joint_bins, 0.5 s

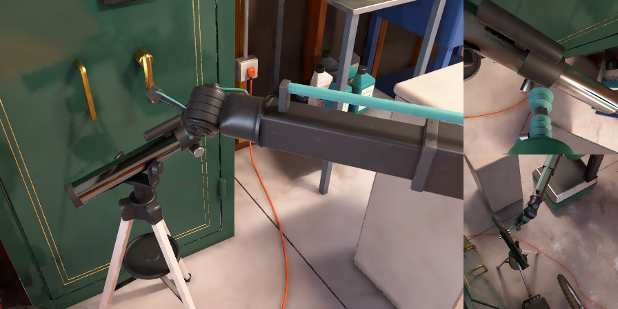R joints -39 89 159 212 -39 -61 -2, 852 507 807, 71 -13 -69, 52 -57 64, 40. Torso joints 455. Camera 148 800 1340, 69 -38 -62, -49 -87 0

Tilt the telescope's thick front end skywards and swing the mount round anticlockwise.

132 123 135 135 128 134 128 255 128
